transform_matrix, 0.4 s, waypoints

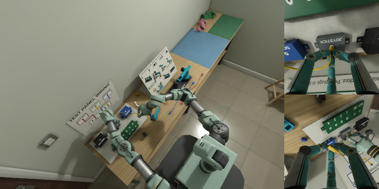R 546 -66 1015, 41 35 -85, 64 55 53, 16, tips 0 -21 147, 13 6 149, -12 6 149. L 717 113 898, 17 -1 -99, -40 91 -8, 7, tips 0 12 147, 9 -6 146, -10 -6 147. Base. Camera 142 212 2069, 41 -34 -85, -75 -65 -10
right matrix: -0.648 0.644 0.407 0.546 0.762 0.548 0.346 -0.066 0.000 0.534 -0.846 1.015; gripper: 0.016; thumb: 0.000 -0.021 0.147; index: 0.013 0.006 0.149; middle: -0.012 0.006 0.149
left matrix: -0.899 -0.404 0.169 0.717 -0.412 0.911 -0.009 0.113 -0.151 -0.077 -0.986 0.898; gripper: 0.007; thumb: 0.000 0.012 0.147; index: 0.009 -0.006 0.146; middle: -0.010 -0.006 0.147
base: 0.000 0.000 0.000

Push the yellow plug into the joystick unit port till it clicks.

right matrix: -0.648 0.645 0.406 0.547 0.762 0.548 0.345 -0.066 0.000 0.533 -0.846 1.015; gripper: 0.001; index: 0.008 0.005 0.147; middle: -0.008 0.006 0.147
left matrix: -0.899 -0.405 0.167 0.718 -0.412 0.911 -0.006 0.114 -0.150 -0.075 -0.986 0.887; gripper: 0.008; thumb: 0.000 0.011 0.146; index: 0.014 -0.004 0.149; middle: -0.010 -0.006 0.146
base: 0.001 0.001 0.000
